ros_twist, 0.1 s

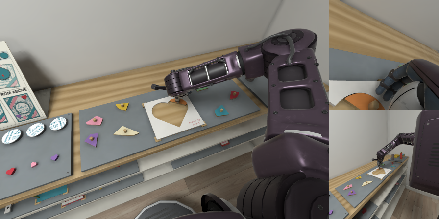R 505 -253 46, 4 -4 -100, 72 -70 5, 22, tips 13 22 105, 20 56 105, 5 56 105, -9 33 56, -18 33 50. Base. Head -22 52. Camera 121 -31 528, 57 -23 -79, -37 -93 0

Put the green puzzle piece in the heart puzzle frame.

twist: {linear: {x: 0.014, y: -0.037, z: 0.035}, angular: {x: 0.00, y: 0.00, z: 0.28}}
gripper: {position: 0.022}
thumb: {thumb_x: 0.000, thumb_y: 0.000, thumb_z: 0.000}
index: {index_x: 0.000, index_y: 0.000, index_z: 0.000}
middle: {middle_x: 0.000, middle_y: 0.000, middle_z: 0.000}
ring: {ring_x: 0.000, ring_y: 0.000, ring_z: 0.000}
little: {little_x: 0.000, little_y: 0.000, little_z: 0.000}
cmd_vel: {linear: {x: 0.000, y: 0.000}, angular: {z: 0.00}}
head: {pan: 0.00, tilt: 0.00}
